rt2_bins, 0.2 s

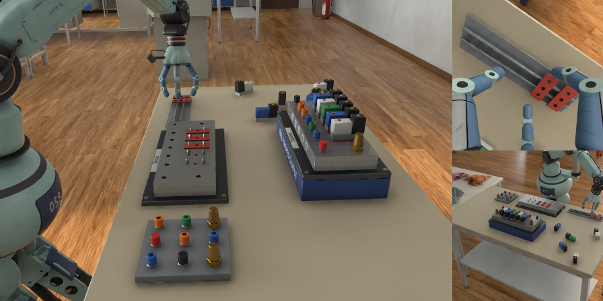R 334 480 874, -1 -22 -98, 4 98 -22, 81, tips 0 -48 147, 42 25 147, -42 25 146. Base. Camera 381 -812 1294, 7 89 -44, 100 -9 -2

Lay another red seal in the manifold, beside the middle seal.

0 129 130 127 128 128 127 108 128 128 128 128 128 128 128 128 128 128 128 128
